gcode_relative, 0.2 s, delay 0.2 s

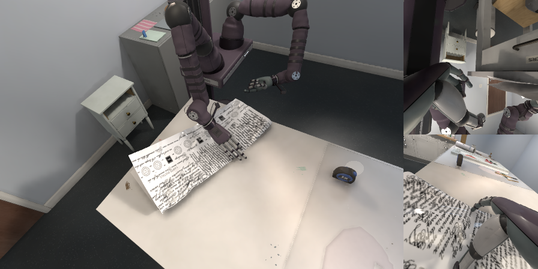R 393 -521 902, 15 28 -95, 94 -34 5, 114, tips 19 -44 126, 23 117 139, 4 171 116, -18 161 111, -41 136 96. L 345 -164 938, -32 -84 44, 75 6 65, 42, tips 15 -2 139, 15 -82 141, 7 -35 80, -9 -32 70, -22 -31 62. Camera 664 -994 1754, -40 42 -81, 83 54 -13

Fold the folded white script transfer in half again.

T1 G91 G1 X9.6 Y-3.3 Z-1.0 A0.1 B0.2 C-2.3 S114.2
T2 G91 G1 X7.0 Y4.3 Z-0.2 A-0.6 B5.8 C0.3 S41.7
